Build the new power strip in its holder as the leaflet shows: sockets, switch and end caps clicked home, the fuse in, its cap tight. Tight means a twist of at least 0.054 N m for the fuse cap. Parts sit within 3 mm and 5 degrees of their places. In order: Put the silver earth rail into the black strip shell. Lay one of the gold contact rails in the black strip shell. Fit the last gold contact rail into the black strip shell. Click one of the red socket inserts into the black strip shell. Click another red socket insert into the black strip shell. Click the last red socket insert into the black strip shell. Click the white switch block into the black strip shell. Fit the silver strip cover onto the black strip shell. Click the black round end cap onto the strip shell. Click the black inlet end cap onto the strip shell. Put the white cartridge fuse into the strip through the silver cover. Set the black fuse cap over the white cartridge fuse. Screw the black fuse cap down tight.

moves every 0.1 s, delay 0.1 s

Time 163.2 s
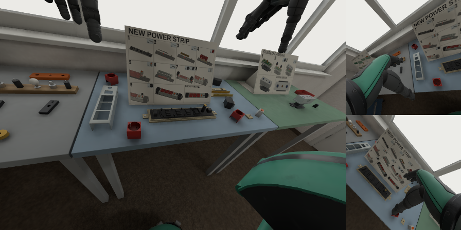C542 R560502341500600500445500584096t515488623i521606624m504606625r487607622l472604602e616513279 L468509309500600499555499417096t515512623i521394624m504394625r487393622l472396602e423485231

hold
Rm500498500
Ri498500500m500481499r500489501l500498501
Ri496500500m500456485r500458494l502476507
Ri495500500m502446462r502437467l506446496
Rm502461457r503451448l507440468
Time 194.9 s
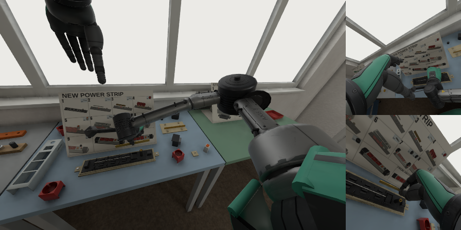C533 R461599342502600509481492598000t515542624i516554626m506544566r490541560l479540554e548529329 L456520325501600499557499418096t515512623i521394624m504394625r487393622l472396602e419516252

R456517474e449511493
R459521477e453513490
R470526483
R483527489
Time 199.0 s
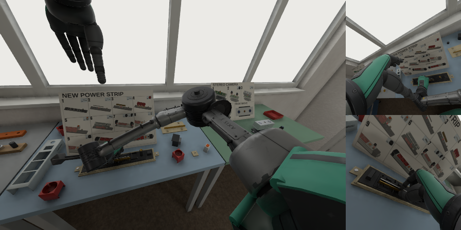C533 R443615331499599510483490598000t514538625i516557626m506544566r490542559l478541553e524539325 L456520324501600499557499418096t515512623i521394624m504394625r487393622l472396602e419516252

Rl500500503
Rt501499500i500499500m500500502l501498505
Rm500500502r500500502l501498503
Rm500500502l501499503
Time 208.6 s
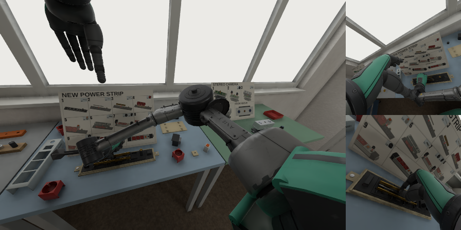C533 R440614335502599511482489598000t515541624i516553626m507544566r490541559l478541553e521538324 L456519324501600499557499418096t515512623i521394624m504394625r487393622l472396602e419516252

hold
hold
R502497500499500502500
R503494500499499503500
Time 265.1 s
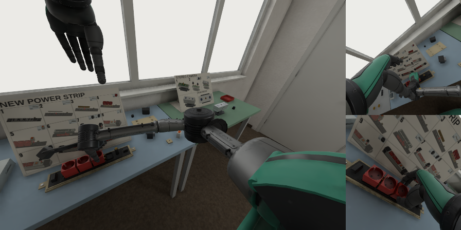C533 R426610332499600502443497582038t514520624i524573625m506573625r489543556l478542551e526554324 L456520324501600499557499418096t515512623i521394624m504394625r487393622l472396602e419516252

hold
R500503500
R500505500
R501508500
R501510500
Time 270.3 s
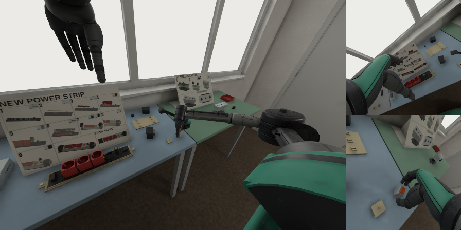C534 R521615384499600501537499593046t515517625i523577625m506577625r490541566l478539559e585547318 L456519324501600499557499418096t515512623i521394624m504394625r487393622l472396602e419516251

Rt500499500i501500500m500499500
R500500500t500499500
Rt500503500i500496500m500496500
Rt500504500
Rt500504500i500495500m500496500
Rt500503500i500496500m500496500
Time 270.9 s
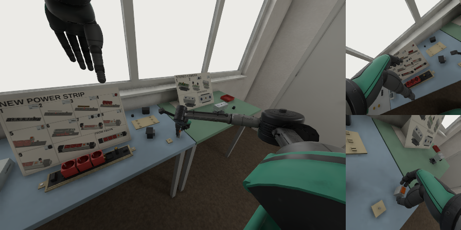C533 R520615384499600501537499593034t515522624i524571625m506572625r490541566l478539559e585547319 L456519324501600499557499418096t515512623i521394624m504394625r487393622l472396602e419516252

Rt500503500i500496500m500496500
Rt500503500i500496500m500496500
Rt500504500i500495500m500496500
Rt500501500i500499500m501500500
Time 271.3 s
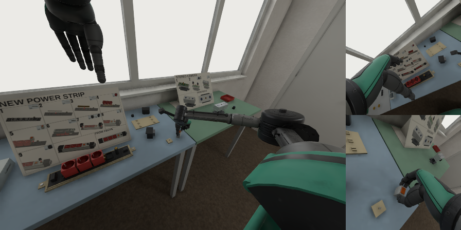C533 R520615384499600501537499593028t515524624i524567626m506567625r490541566l478539559e585547319 L456520324501600499557499418096t515512623i521394624m504394625r487393622l472396602e419516252

Rt501509498i499497499m500497499r500500499l501500499
Rt501517495i499494497m500493497r500500497l501500497
Rt502521494i499490497m499490496
Rr500500497l501500497
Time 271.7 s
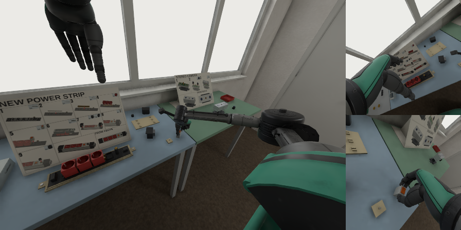C533 R520615384499600501537499593025t515527624i524567625m507567625r490541563l479539557e585547319 L456520324501600499557499418096t515512623i521394624m504394625r487393622l472396602e419516252

Ri499489497m499490496r500500497
Rl500500498
Rt502520494r500501497l500500498
hold
Rr500501497l500501498
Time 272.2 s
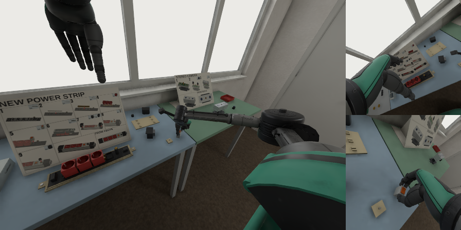C533 R520615384499600501537499593025t515526624i524566625m506566625r490541559l479539554e585547319 L456519324501600499557499418096t515512623i521394624m504394625r487393622l472396602e419516252

R499497499500499500500
R496482498500496500500
R491466495501493500500r500501498l500501499
R480458489502489500500
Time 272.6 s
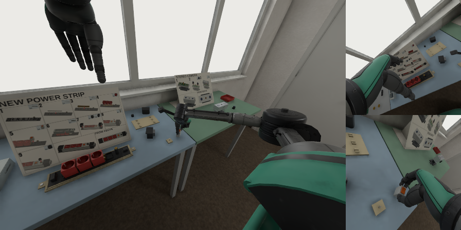C534 R519610383499600502534499594025t515526624i524566625m506566625r490542557l478540552e585547318 L456520324501600499557499418096t515512623i521394624m504394625r487393622l472396602e419516251

R470461483502487500500
R462467479502486501500
R458473477502487501500e487495508
R455478475502487501500e482496510
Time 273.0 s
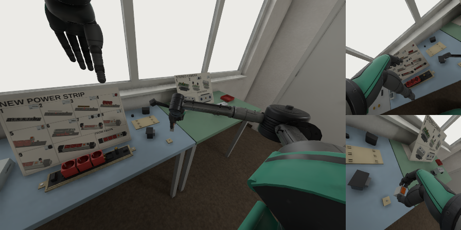C533 R507596376497600504517496598025t515526624i524566625m506566625r490542556l478541551e585544319 L456519324501600499557499418096t515512623i521394624m504394625r487393622l472396602e419516252

R453481474502486501500e479498511
R453485473501486501500e477500511
R453488473501486501500e474501511
R452491473502486501500e472501510
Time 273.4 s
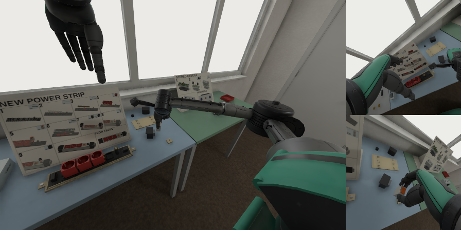C533 R485588364495600506496494600025t515527624i524566625m506566625r490542556l478541551e574543324 L456520324501600499557499418096t515512623i521394624m504394625r487393622l472396602e419516252

R452493473502486502500e470502509
R451496473501487502500e469504508
R452499474501487502500e467505507
R451502474502486502500e467504506
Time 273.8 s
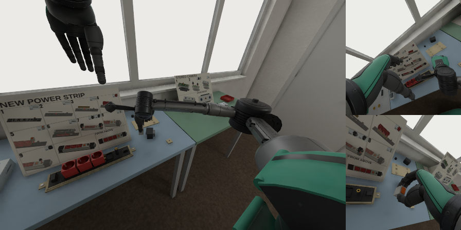C533 R468587355493599507479492597025t515526624i524566625m506566625r490542556l478541551e564544327 L456520325501600499557499418096t515512623i521394624m504394625r487393622l472396602e419516252

R452506473502486502500e467505504
R453511473501487502500e467508502
R455517474501487503500e469510500
R460527477501486503500e474513498
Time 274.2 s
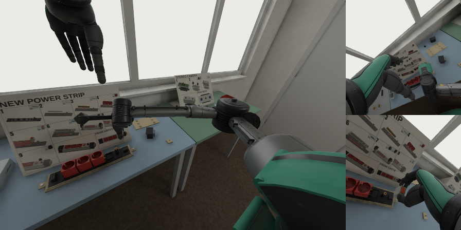C533 R448590344489599507461489592025t515527624i524566625m506566625r490542556l478541551e550546329 L456520324501600499557499418096t515512623i521394624m504394625r487393622l472396602e419516252

R468534482501487502500
R480536489501490502500
R492534494500493502500
R499521499
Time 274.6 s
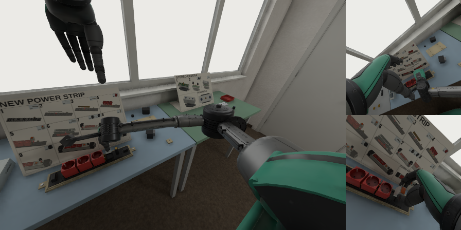C533 R436603338486599507447487584025t515526624i524566625m506566625r490542556l478541551e541552327 L456520324501600499557499418096t515512623i521394624m504394625r487393622l472396602e419516252

R501508500
hold
hold
hold
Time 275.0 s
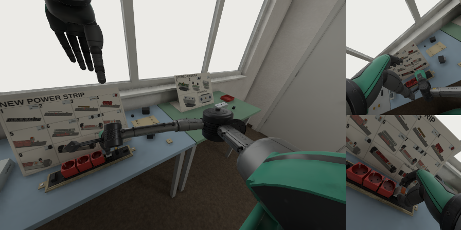C533 R436607338485599506446486583025t515526624i524566625m506566625r490542556l478541551e542555327 L456520324501600499557499418096t515512623i521394624m504394625r487393622l472396602e419516252

R500501500
R500503500500500499500
R500505500
R500505500
R501503500
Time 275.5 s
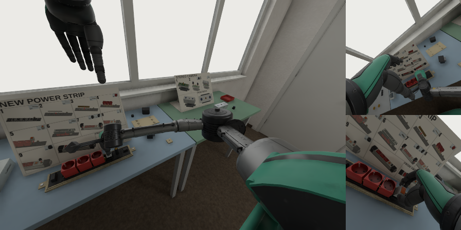C533 R436608338485599506446487583025t515526624i524566625m506566625r490542556l478541551e541555327 L456520324501600499557499418096t515512623i521394624m504394625r487393622l472396602e419516252

R502501500
R503500500501500499500
R501500498502500497500
R499501497503500495500
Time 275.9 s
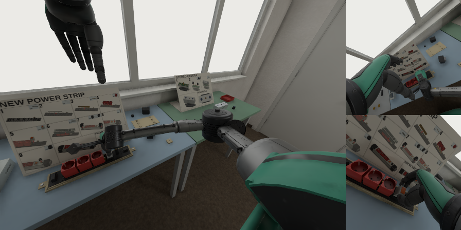C533 R437609338486599506446487583025t515527624i524566625m506566625r490542556l478541551e542556327 L456520324501600499557499418096t515512623i521394624m504394625r487393622l472396602e419516252

R497502499499500492500
R496503502496500490500
R495503502495500491500e484493499
R496503501496500494500
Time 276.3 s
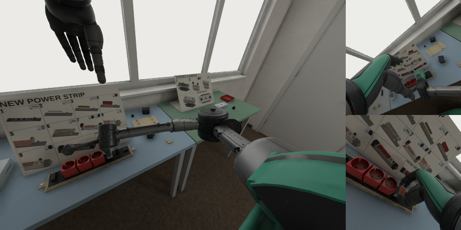C533 R436610338498600504445495583025t516527624i524566625m506566625r490542556l478541551e535554326 L456520324501600499557499418096t515512623i521394624m504394625r487393622l472396602e419516252

R498502501
R500501500
hold
hold
